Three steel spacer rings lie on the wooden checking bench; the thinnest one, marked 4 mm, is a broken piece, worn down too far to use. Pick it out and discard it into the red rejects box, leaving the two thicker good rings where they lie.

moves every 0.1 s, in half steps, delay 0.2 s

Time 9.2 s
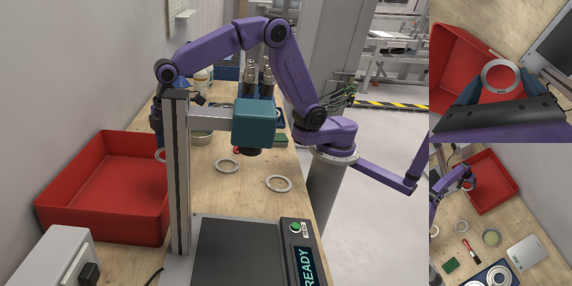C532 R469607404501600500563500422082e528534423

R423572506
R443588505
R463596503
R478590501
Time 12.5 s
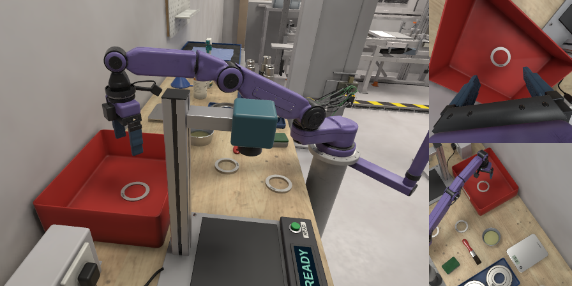C532 R446601406500600500563500422094e511557422

hold
hold
hold
hold
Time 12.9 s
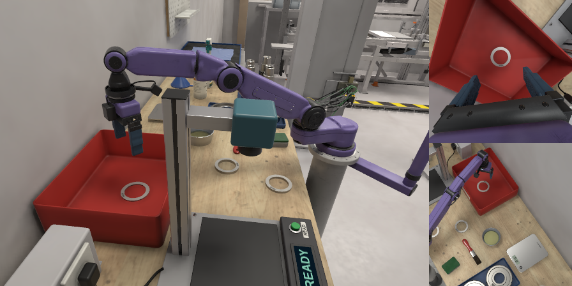C532 R446601406500600500563500422094e511557422

done
